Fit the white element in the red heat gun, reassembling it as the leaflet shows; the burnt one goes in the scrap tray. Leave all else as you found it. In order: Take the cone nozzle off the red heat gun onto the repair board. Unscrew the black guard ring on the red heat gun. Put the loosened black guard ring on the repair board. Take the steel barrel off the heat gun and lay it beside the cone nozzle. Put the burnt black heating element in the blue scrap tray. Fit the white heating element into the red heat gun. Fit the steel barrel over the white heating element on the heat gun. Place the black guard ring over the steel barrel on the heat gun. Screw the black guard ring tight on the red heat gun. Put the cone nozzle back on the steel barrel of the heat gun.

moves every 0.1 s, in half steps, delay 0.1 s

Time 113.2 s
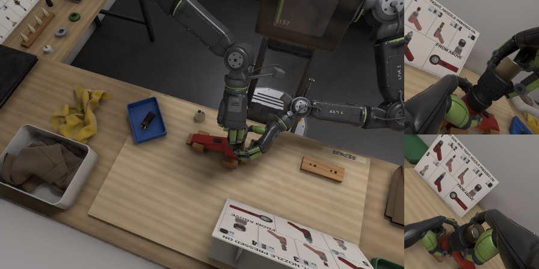C565 R518686339500600500486500401047t514515624i524578625m507575625r490543556l478542551e467617415 L520708339406534507507499600053t515486625i524419626m506417625r490457556l478458551e642693354

R501508502
Rt505535490 Lt501480497
hold
hold
R503500503501526498500
R503500505502554499500
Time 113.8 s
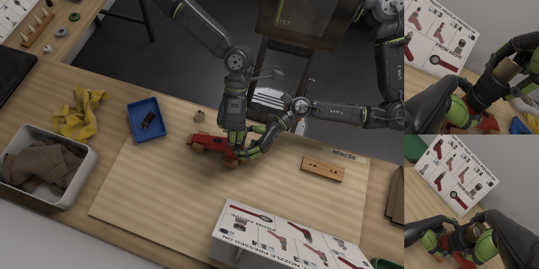C565 R517688339500600499483499401047t514515624i524578625m507575625r490543556l478542551e467618415 L520708339406534507507499600053t515486625i524420626m506418625r490457556l478458551e642693354

R505500506502578501500e557478450
R505500506502596501500t506535490
R505500506500604500500
R505500506500604500500
R506500506502606501500e578506442
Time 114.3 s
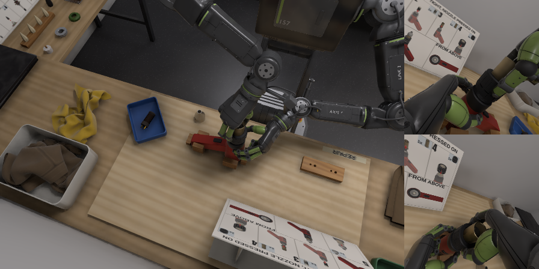C565 R518688340501600499417500444047t515515624i524578625m507575625r490543556l478542551e480614403 L520708339406534507507499600053t516486625i524419626m506418625r490457556l478458551e642693354

R507500504502606501500e575514448
R507500504502606501500e565524453
R505500504502604501500
R506500502500604500500
R506500502500606500500
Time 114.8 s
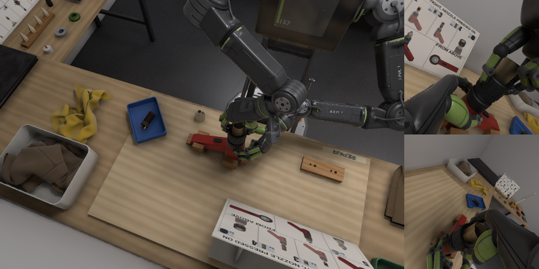C565 R519688340500600500411500545047t515515624i524578625m507575625r490543556l478542551e500620388 L520708339406534507507499600053t516486625i524419626m506418625r490457556l478458551e642693354

R504500501500606500500
R502502501500604500500e527534479
R502502501500604500500e521524487
R502502501501604498500
R500502500501604498500
